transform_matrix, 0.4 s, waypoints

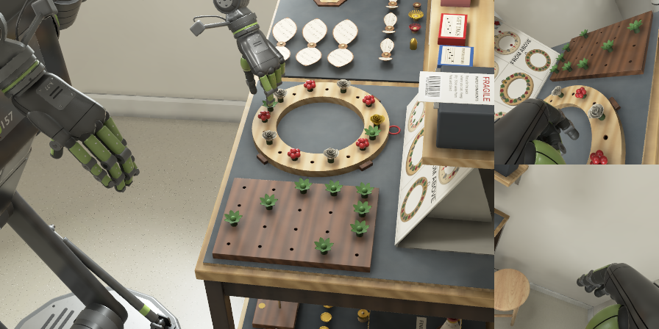R 446 -228 499, 0 0 -100, 100 0 0, 96, tips 15 -12 123, 21 106 124, 4 106 125, -13 107 122, -28 104 102. L 357 426 96, 3 -4 -100, -85 52 -5, 30, tips 15 -16 124, 15 -78 125, 7 -44 74, -10 -40 66, -22 -39 60. Base. Camera 1036 -837 1217, -37 63 -68, 90 43 -9
right matrix: 0.000 1.000 -0.001 0.446 1.000 0.000 0.000 -0.228 0.000 -0.001 -1.000 0.499; gripper: 0.096; thumb: 0.015 -0.012 0.123; index: 0.021 0.106 0.124; middle: 0.004 0.106 0.125; ring: -0.013 0.107 0.122; little: -0.028 0.104 0.102
left matrix: -0.525 -0.850 0.035 0.357 -0.851 0.524 -0.036 0.426 0.012 -0.048 -0.999 0.096; gripper: 0.030; thumb: 0.015 -0.016 0.124; index: 0.015 -0.078 0.125; middle: 0.007 -0.044 0.074; ring: -0.010 -0.040 0.066; little: -0.022 -0.039 0.060
base: 0.000 0.000 0.000

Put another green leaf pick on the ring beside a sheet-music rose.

right matrix: 0.000 1.000 -0.002 0.446 1.000 0.000 0.002 -0.228 0.002 -0.002 -1.000 0.499
left matrix: -0.518 -0.855 0.033 0.432 -0.855 0.518 -0.029 0.277 0.008 -0.043 -0.999 0.096; thumb: 0.015 -0.015 0.124; little: -0.021 -0.039 0.060
